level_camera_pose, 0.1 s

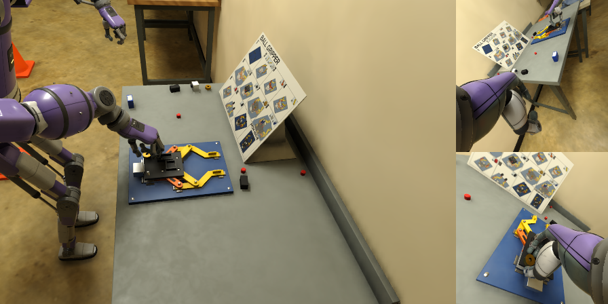R -184 677 655, -1 100 -1, 99 1 10, 28, tips 14 25 124, 24 68 125, 6 68 125, -10 42 63. L -415 618 1230, -1 100 -1, -84 0 54, 17, tips 17 -25 107, 17 -69 108, 6 -44 74, -10 -40 66. Base. Camera 1575, 7 70 71, 100 -10 0
R454669414499600499599501510028t500500500i500500500m500500500r500500500 L396654558499600499416500554017t500500500i500500500m500500500r500500500 B500500500

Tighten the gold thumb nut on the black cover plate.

R454669414500600500590500543029m500501500r500499502 L396654558499600499416499554017r500500499
